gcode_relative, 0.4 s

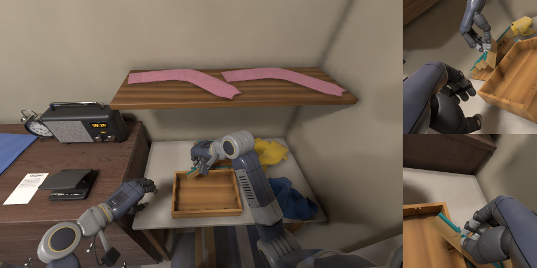R 486 -20 939, 3 3 -100, 71 70 5, 0, tips 16 42 123, 21 55 126, 3 52 125, -12 50 121, -27 51 109. L 369 152 937, 37 -29 -88, -70 54 -47, 29, tips 15 -25 124, 21 -69 125, 4 -69 125, -12 -70 122, -28 -72 109. Base. Head -3 44. Camera 114 -4 1473, 71 -4 -70, -5 -100 0

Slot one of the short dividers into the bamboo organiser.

T1 G91 G1 X-23.6 Y18.4 Z-7.7 A-0.8 B1.0 C13.3 S0.5
T1 M100 (thumb) -1.1 0.0 0.0
T1 M100 (ring) -0.4 0.5 1.2
T2 G91 G1 X0.0 Y0.0 Z0.0 A0.0 B0.0 C0.0 S29.3
